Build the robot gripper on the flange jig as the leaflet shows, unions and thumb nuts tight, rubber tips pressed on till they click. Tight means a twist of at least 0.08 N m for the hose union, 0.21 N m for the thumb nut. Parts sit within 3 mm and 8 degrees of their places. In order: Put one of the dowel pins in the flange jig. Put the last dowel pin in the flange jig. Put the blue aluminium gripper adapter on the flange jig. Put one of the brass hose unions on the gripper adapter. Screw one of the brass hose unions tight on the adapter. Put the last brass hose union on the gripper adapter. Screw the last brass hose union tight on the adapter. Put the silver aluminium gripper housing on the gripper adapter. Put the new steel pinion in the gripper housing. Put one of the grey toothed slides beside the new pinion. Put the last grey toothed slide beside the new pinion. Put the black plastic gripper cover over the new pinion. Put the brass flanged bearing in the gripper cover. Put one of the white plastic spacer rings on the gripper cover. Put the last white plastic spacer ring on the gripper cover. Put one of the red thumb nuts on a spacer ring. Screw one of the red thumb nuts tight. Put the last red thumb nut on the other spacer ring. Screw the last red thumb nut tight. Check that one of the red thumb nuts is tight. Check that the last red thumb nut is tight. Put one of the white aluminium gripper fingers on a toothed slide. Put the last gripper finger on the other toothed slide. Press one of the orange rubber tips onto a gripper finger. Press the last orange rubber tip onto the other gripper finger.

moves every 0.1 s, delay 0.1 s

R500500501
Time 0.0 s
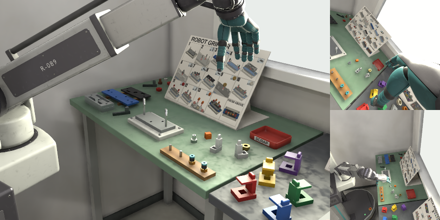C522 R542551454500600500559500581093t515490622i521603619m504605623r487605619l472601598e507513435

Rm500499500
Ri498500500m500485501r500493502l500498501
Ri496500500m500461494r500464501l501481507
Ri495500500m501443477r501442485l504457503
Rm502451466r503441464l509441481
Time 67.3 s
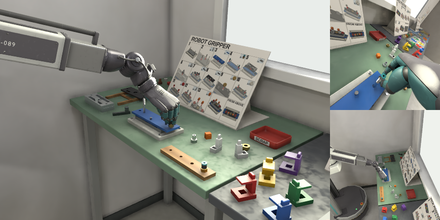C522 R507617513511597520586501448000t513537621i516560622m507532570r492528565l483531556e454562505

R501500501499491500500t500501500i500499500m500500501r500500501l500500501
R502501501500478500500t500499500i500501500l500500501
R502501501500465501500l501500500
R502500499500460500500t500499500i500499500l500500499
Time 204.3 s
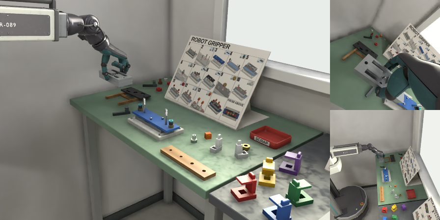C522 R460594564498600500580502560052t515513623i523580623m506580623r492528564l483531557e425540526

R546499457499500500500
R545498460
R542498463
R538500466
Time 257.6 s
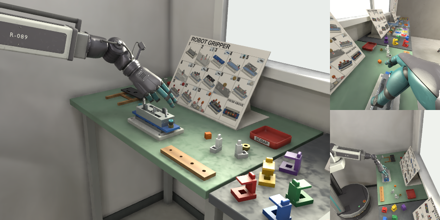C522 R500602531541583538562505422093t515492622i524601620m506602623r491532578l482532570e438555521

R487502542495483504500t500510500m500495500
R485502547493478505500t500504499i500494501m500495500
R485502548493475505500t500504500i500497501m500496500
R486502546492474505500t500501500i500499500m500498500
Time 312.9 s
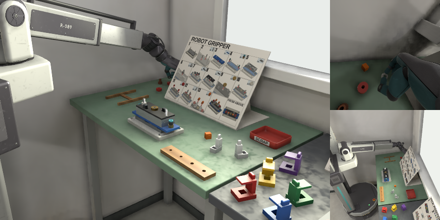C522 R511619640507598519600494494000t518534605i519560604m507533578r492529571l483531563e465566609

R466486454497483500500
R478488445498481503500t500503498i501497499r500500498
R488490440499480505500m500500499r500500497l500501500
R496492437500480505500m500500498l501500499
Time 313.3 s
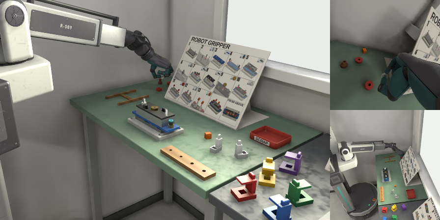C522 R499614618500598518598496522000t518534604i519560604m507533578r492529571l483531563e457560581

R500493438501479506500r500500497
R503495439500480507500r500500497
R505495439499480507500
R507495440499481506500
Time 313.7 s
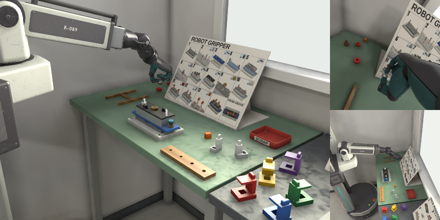C522 R498612594488598517589503546000t518534604i519560604m507533576r492529569l483531561e464555552

R509495440499481506500
R509496440498482506500
R509497441497483506500
R508497440497484505500
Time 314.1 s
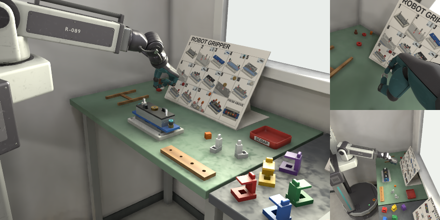C522 R501609569477597510572510568000t518534604i519560604m507533576r492529569l483531561e474552530

R507496439497484504500
R506495440497485504500
R507495442497486504500
R507495449497488503500
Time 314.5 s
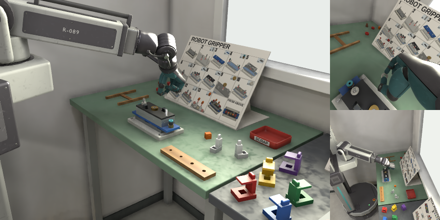C522 R503607542471596502555515582000t518534604i519560604m507533576r492529569l483531561e482550510

R506496455496490503500
R503498461496491502500
R501500467497492502500
R501505479498495502500
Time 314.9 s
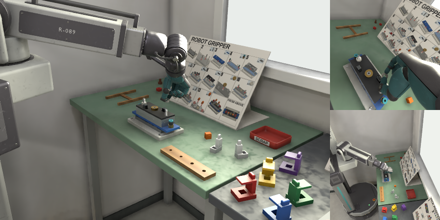C522 R504606523469595494542519589000t518534604i519560604m507533576r492529569l483531561e487549498

R501510490
R501508497i500497499
Rt500502498m500500501r499500499
Rl500501502
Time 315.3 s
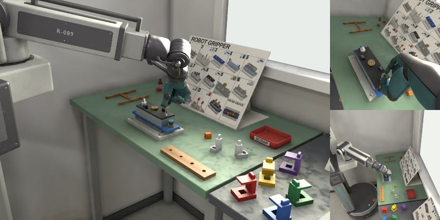C522 R504608519468594493539520590000t518534604i519560604m507533576r492529569l483531561e488551496

Rr500501500
Rm500500501
hold
hold
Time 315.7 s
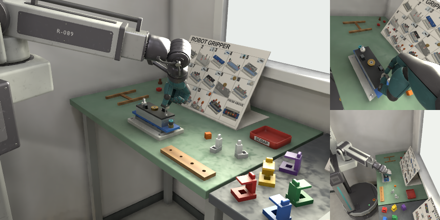C522 R504608519468594492539520590000t518534604i519560604m507533577r492530570l483531562e488551497

hold
hold
R500499501496499500500
R499498500493499501500
R499498500493500501500
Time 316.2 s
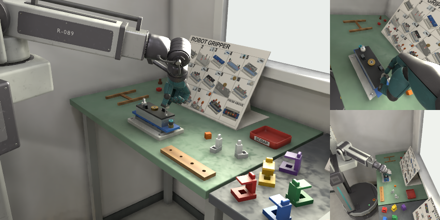C522 R503608519468594487538525589000t518534604i519560604m507533578r492530570l483531562e488550499

R499498500495500501500
R500499501497500501500
hold
hold
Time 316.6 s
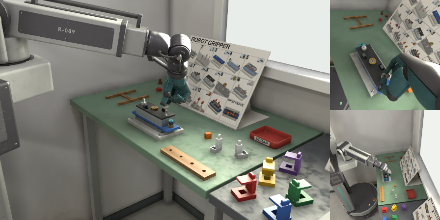C522 R503607518466593483538530588000t518534604i519560604m507533578r492530570l483531562e488549500

R500502500499500500500
R500504500498500500500
R501504501498500501500
R501503501
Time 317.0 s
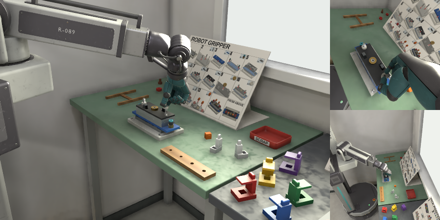C522 R503609518466592481537532587000t518534604i519560604m507533578r492530570l483531562e489550501

R500502501
R500502500
R500502500
R500502500
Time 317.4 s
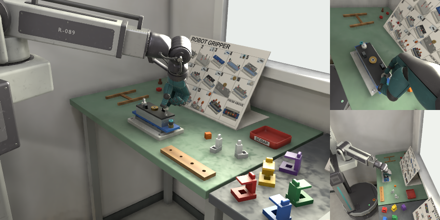C522 R503610518466592481537532587000t518534604i519560604m507533578r492530570l483531562e489550501

hold
R501501501
hold
hold
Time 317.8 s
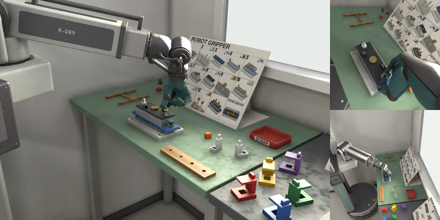C522 R503610518466592481537532587000t518534604i519560604m507533578r492530570l483531562e489551501

R500506501
R500511501
R500512501
R500509501
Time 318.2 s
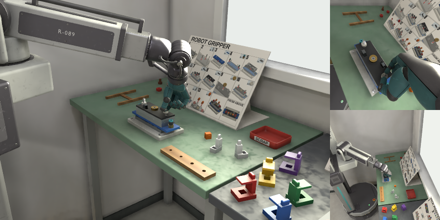C522 R503614518465592481537532587000t518534604i519560604m507533578r492530570l483531562e489554501

R500505501
hold
hold
hold
Rt499501499i500499500r500500499
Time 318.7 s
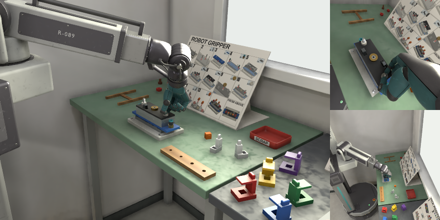C522 R503615518466592481537532587000t518534604i519560604m507533578r492530570l483531562e489555501

Rt501500500i500499500r500500501l501500500
Rt500499500i500501500r499500500l500500499
Rr500500499l499500500
Rt500498500i500501500r500500499l500500501
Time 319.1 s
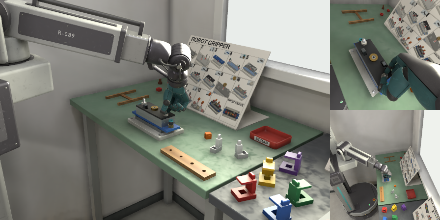C522 R503615518466592481537532587000t518533605i519561605m507533578r492530570l482531562e489555501

Rt500498500i500501500l500500501
Rt500495501i499506500r500500501
Rt500494501i499508501m500501503r500501503l500500504
Rm500501505
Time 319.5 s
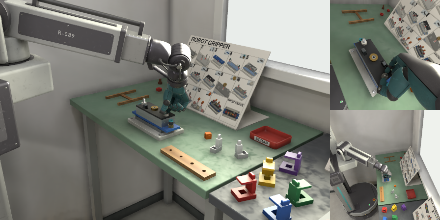C522 R503615518466592481537532587006t518528605i518565604m507534578r492530572l482531563e489554501

Rt499498499i499505501m500501506r499501503l500501505
Ri499505501m500501505r499501503l500501504
Rl500501504
R501497501i499505502m500501502r500500502
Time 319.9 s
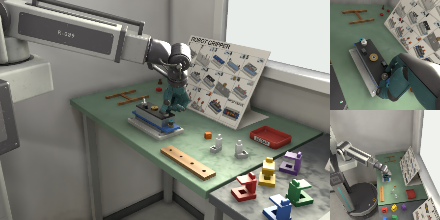C522 R503614518466592481537532587010t517526604i518568604m507535585r491532576l482532569e489554501

R501491500m500501502
R501486500i499502501r500499501
R501482500i500498500
R500485500
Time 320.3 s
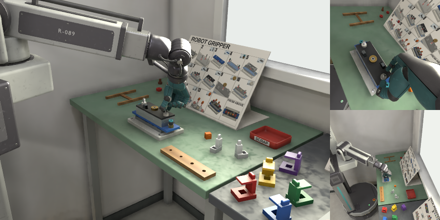C522 R503609518466592481537532587012t517526604i517571606m507536587r491531578l482532570e489550501

R500493501
hold
hold
hold
R500495501
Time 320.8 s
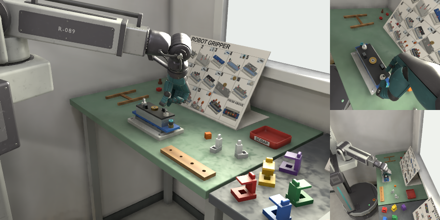C522 R503607518466592481537532587011t517526604i517570606m507536587r491531578l482532570e488548501

R500491501
R500493501
hold
hold
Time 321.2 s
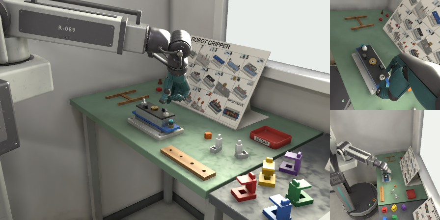C522 R503605518466592481537532587011t517526604i517570606m507536587r491531578l482532570e488546501

hold
Rt500500501i500500502m499501501
Rt501495507i499508509m499506511
Rt502483514i502520513m498523527
Rt498472515i505528510m499551533
Rt497472510i504522504m501558523
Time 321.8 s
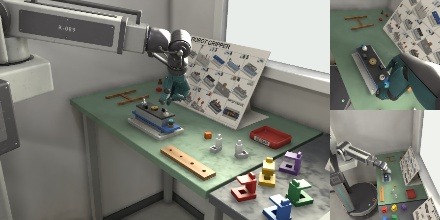C522 R503605518466592481537532587037t519515616i518585618m505551608r491531578l482532570e488546501

Rt499482503i505510501m502539509
Rt501490500i503503500m501522500
Rt500496500i502503499
Rt498498500m500505499
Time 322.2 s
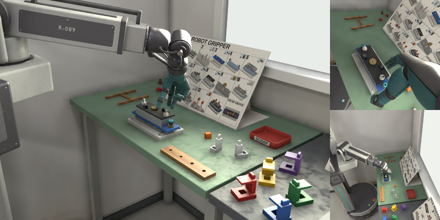C522 R503605518466592481537532587093t517491622i523601620m506602623r491531578l482532570e488546501

R501493502500500499500t498505500i500499501m500496500
R501482504500501499500t499509500i500495502m500492500
R501471511501502499500t500511500i500492503m500489500
R502463523501502498500t500511500i500491502m500489500
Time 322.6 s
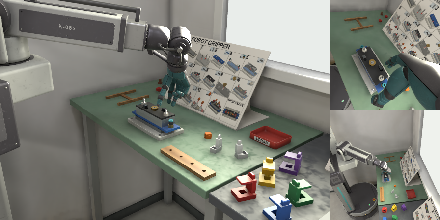C522 R503599519467592481539531587087t515497622i524599621m506599623r491531578l482532570e487540502

R502465537501503498500t500511500i500490502m500489500
R503476550501504497500t500511500i500490501m500489500
R503488559502505497500t500509500i500490501m500489500
R502495564503505497500i500490500m500490500
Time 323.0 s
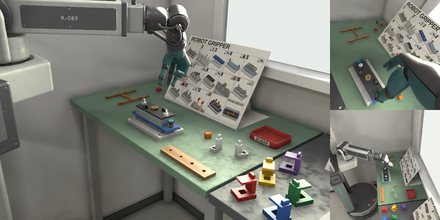C522 R504586539470594485545528585057t515512622i523585623m506582623r491531578l482532570e486531517

R502499566503506496500t500505500i500495500m500495500
R501500567503506495500t500505500i500497500m500496500
R501500567503506495500t500503500m500499500
R502501566503507495500t500495500i500498500m500498500r500500499
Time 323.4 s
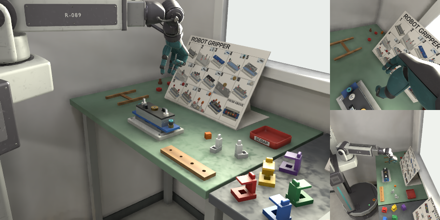C522 R505586564474596489552523582045t516518622i523579623m506576623r491531578l482532570e483531538

R503502566503507494500t499497500i500499500m501500500
R503502568503507494500t499501500i500497500
R503502567502507494500t500504500
R503501567502507494500t500502500i500499500m500499500
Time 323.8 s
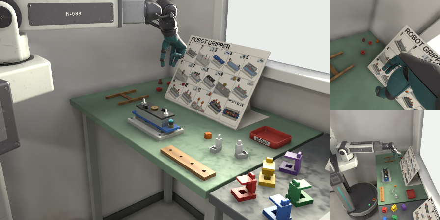C522 R507586596482598494563516576044t515517622i523576623m507576623r491531578l482532570e481532561

R504500566503507494500t500501500i500499500r500500499l501500500
R504501565503506494500r500500501l501500501
R504502564502506495500t500502500m500501500r500500501
R504502564501506495500r499500500
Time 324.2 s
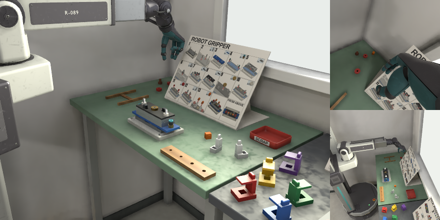C522 R509586620488599498570510571042t515518622i523575623m507575623r491531578l482532570e479533585

R503506564501506495500r500500499
R502515562501506495500
R502527553501505495500
R502539540501504496500
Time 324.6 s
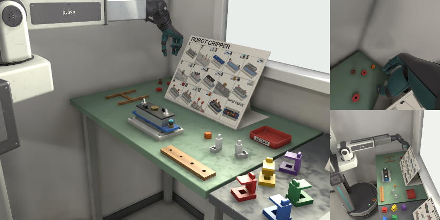C522 R510591646495600499576505564041t515519622i523575623m507576623r491531579l482532570e478539609

R502545525501503496500
R501544513501503497500
R499539506501502498500
R500533502
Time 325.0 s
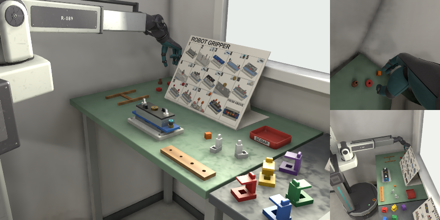C522 R511608656499600499580501561041t515519622i523575623m507576623r491531579l482532570e476555617

R500522501
R501510500
hold
hold
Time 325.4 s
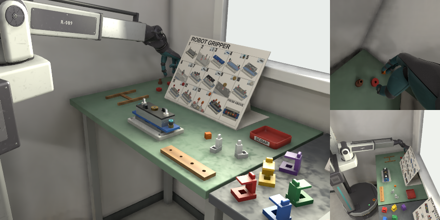C522 R511616656500600500580500560041t515519622i523575623m507576623r491531579l482532570e476561617

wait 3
R500500499
hold
R501500499
hold
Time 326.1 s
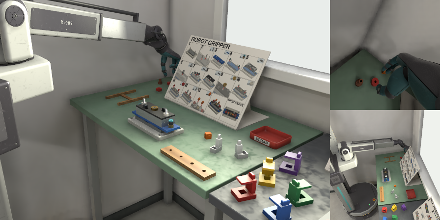C522 R511616656500600500580500560041t515519622i523575623m507576623r491531579l482532570e476561617

hold
R500510500500501500500
R499520500
R499523500
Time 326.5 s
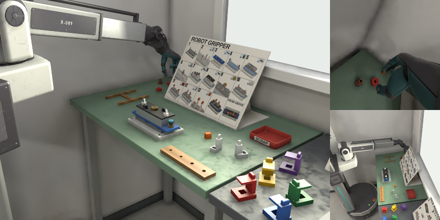C522 R511620656500600500580500560041t515519622i523575623m507576623r491531579l482532570e476564617

R500520500
R500517500
R500513500
R501506500
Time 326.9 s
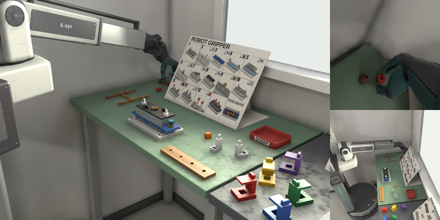C522 R510627656500600500580500560041t515519622i523575623m507576623r491531579l482532570e476571617

hold
hold
hold
Rt500504500i500496500m500496500
Rt500506500i500494500m500494500
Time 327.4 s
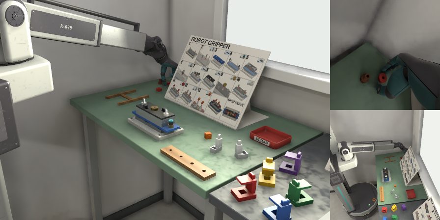C522 R510628656500600500580500560040t515520622i523574623m507575623r491531579l482532570e476571617

Ri500494500m500494500
Rt500505500i500494500m500494500
Rt500505500i500494500m500494500
Rt500505500i500494500m500494500
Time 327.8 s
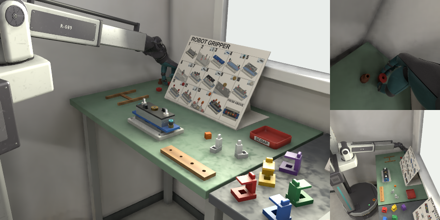C522 R510628656500600500580500560024t515527623i524566623m507566623r491531579l482532570e476571617

Rt500506499i500494499m500494499
Rt500503499i500498500m500499500
Rt501510497i499496499m499496498r500499498l500500499
Rt502517494i499492498m499493497r500499496l501499497
